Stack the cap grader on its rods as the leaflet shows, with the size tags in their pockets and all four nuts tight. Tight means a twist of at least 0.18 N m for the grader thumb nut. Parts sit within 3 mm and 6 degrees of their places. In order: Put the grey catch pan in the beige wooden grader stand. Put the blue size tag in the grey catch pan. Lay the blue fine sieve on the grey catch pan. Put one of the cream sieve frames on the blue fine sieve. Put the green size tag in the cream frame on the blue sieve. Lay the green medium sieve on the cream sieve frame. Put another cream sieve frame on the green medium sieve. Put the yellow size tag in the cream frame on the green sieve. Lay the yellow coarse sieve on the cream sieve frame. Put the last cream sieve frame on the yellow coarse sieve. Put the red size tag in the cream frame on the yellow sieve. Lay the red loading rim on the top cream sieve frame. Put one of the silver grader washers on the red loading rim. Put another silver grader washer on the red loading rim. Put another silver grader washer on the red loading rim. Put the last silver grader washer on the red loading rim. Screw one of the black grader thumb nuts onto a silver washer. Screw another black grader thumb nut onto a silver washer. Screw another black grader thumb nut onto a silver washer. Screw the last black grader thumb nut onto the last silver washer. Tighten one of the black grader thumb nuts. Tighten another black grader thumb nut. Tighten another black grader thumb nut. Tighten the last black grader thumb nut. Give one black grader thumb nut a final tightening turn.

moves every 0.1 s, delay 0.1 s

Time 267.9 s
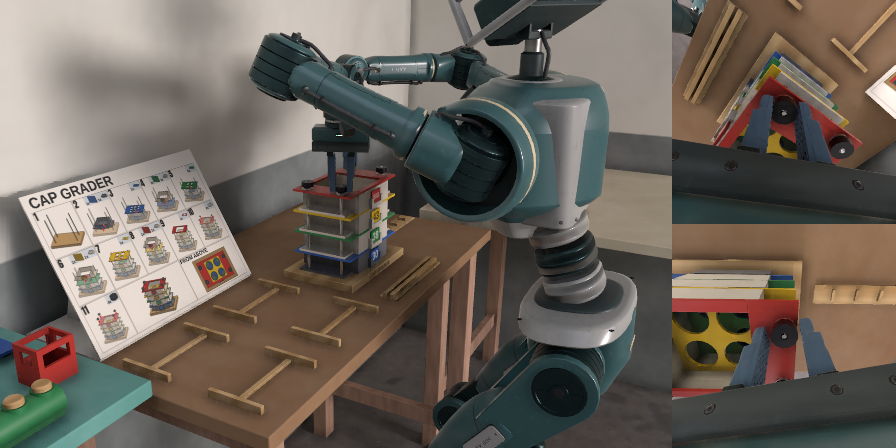C519 R511595631500600500518500598027e579544662 L505595580500600500402500518023e483527510

R500500500500521500500 L500501500500558500500
R500500500500544500500e500495499 L500501500500558500500
R500500500500556500500 L500501500500558500500
R500500500500558500490 L500501500500558500500
R500500500500558500500e500493498 L500501500500558500500
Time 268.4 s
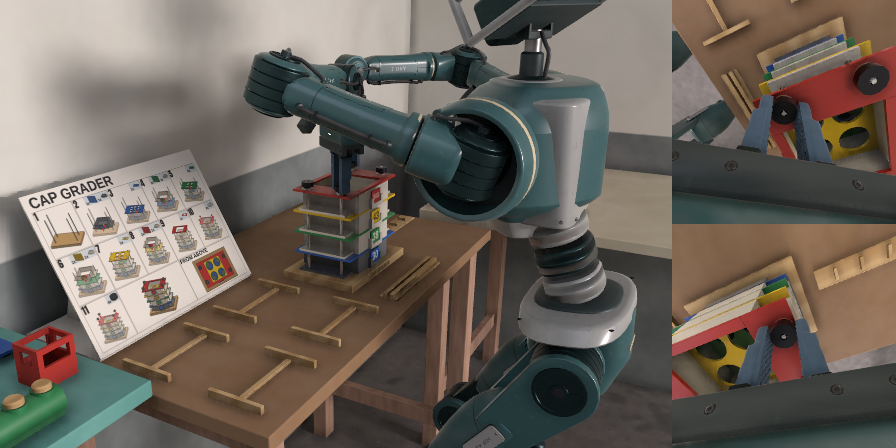C519 R511595631500600499570500572025e579543662 L504595581500600500467500594023e481533510

R500500500500557500500 L500501500500558500500e498508501
R500500500500557500500 L500501500500557500500
R501500500500558500500 L500501500500557500500
R501500500500558500500 L500501500500558500500
R501500500500558500500e502493499 L500501500500558500500
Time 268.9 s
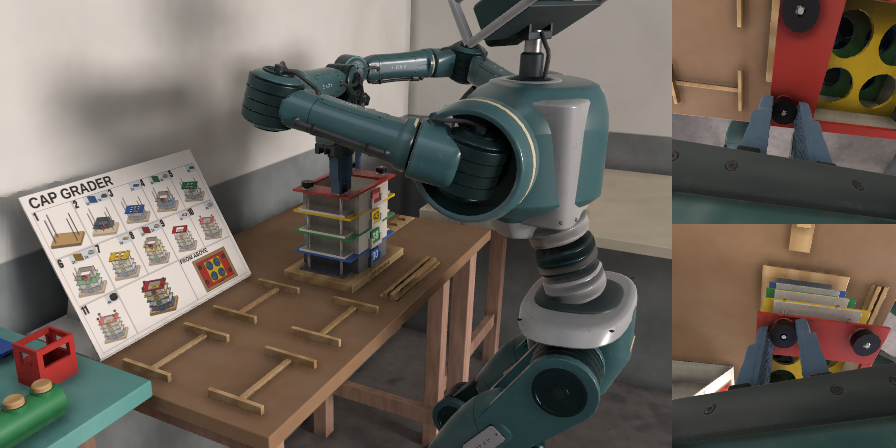C519 R510595631500600500597500476025e579540661 L504595582500600500564500576023e479538511

R501500500500558500500 L500501500500558500500
R501500500500554500500 L500501500500554500500e499505501
R501500500500535500500 L500501500500535500500
hold
hold
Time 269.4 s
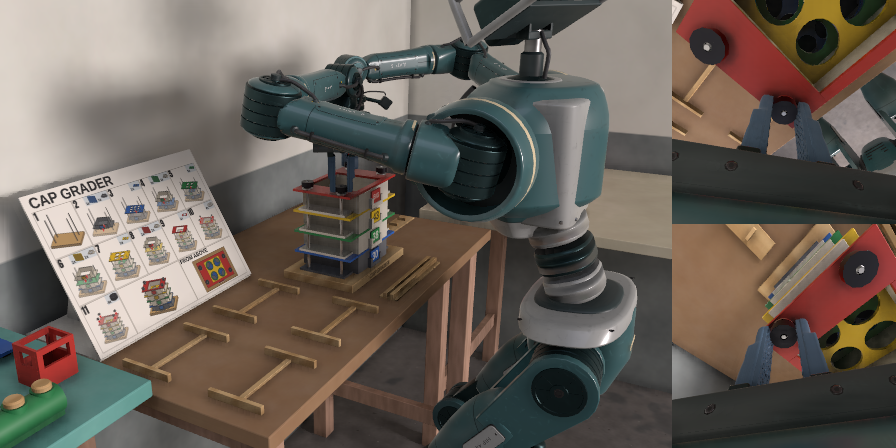C519 R510595631499600500548500412025e579537660 L505595582500600500600500504023e478542511

R501500500500500500500
hold
R501500500500504500500 L500500500500500500514
R501500500500523500500 L500500500500500500511
R501500500500543500500e501493498 L500500500500496500500
R501500500500555500500 L500500500500477500500
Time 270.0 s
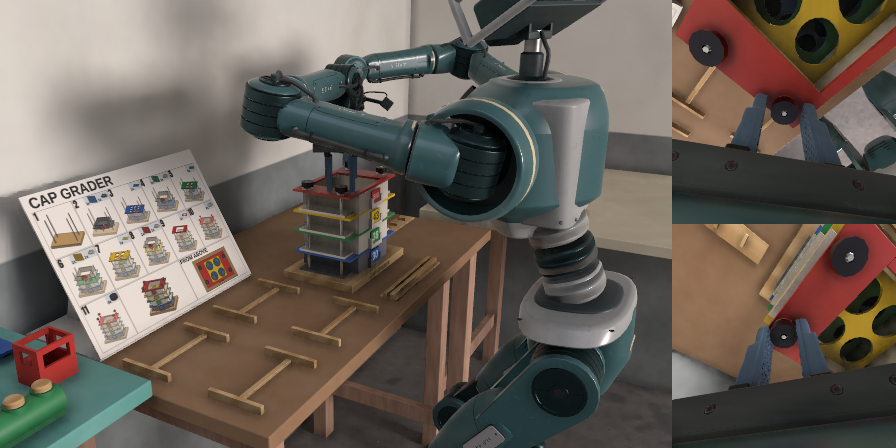C519 R510595631499600500527500404025e579537660 L505595582500600500600500504034e478542511

R501500500500558500500 L500500500500455500500
R501500500500558500500 L500500500500444500500
R501500500500557500500e501491497 L500500500500443501500
R501500500499557500500 L500500500500443501500
R501500499499558500500 L501499500501442500500e503488499
